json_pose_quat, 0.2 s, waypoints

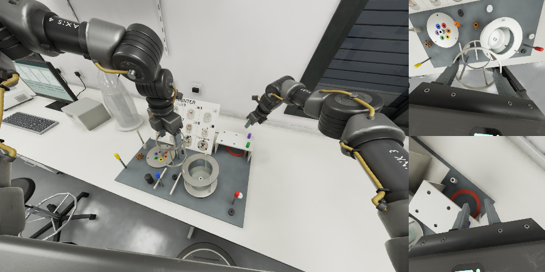R 749 -189 164, 27 21 -94, 62 -78 0, 34. L 453 166 320, 0 0 -100, -56 -83 0, 78. Base. Camera 131 8 682, 69 7 -72, 10 -99 0
{"right": {"position": [0.749, -0.189, 0.164], "rotation": [0.058, -0.929, -0.325, -0.166], "gripper": 0.034}, "left": {"position": [0.453, 0.166, 0.320], "rotation": [0.002, -0.957, 0.290, -0.001], "gripper": 0.078}, "base": [0.000, 0.000, 0.000]}

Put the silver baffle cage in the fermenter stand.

{"right": {"position": [0.748, -0.189, 0.164]}, "left": {"position": [0.451, 0.114, 0.316], "rotation": [0.002, -0.964, 0.265, 0.000], "gripper": 0.095}}
